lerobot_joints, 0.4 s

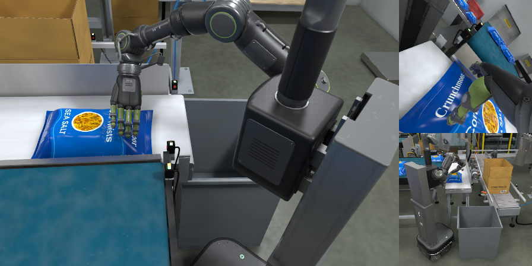R joints 130 -15 8 73 -139 77 43, 450 59 911, 4 9 -100, -69 72 4, 83, tips 16 -18 107, 25 115 100, 7 117 105, -12 117 101, -33 111 80. Torso joints 736. Camera -96 546 1570, 39 -61 -69, -79 -61 8
{"j1.pos": 130.2, "j2.pos": -14.7, "j3.pos": 7.8, "j4.pos": 72.9, "j5.pos": -139.2, "j6.pos": 76.8, "j7.pos": 43.4, "grip.pos": 100, "thumb_x.pos": 15.8, "thumb_y.pos": -17.7, "thumb_z.pos": 107.1, "index_x.pos": 25.2, "index_y.pos": 115.5, "index_z.pos": 99.9, "middle_x.pos": 6.6, "middle_y.pos": 117.2, "middle_z.pos": 104.9, "ring_x.pos": -11.6, "ring_y.pos": 116.5, "ring_z.pos": 100.6, "little_x.pos": -32.6, "little_y.pos": 110.6, "little_z.pos": 80.3, "t1.pos": 735.9}

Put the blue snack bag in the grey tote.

{"j1.pos": 122.7, "j2.pos": -16.4, "j3.pos": 6.9, "j4.pos": 69.4, "j5.pos": -136.8, "j6.pos": 71.2, "j7.pos": 42.8, "grip.pos": 100, "thumb_x.pos": 16.0, "thumb_y.pos": -17.5, "thumb_z.pos": 106.7, "index_x.pos": 25.1, "index_y.pos": 115.5, "index_z.pos": 99.8, "middle_x.pos": 6.6, "middle_y.pos": 117.2, "middle_z.pos": 104.9, "ring_x.pos": -11.5, "ring_y.pos": 116.5, "ring_z.pos": 100.4, "little_x.pos": -32.9, "little_y.pos": 110.4, "little_z.pos": 80.7, "t1.pos": 735.8}
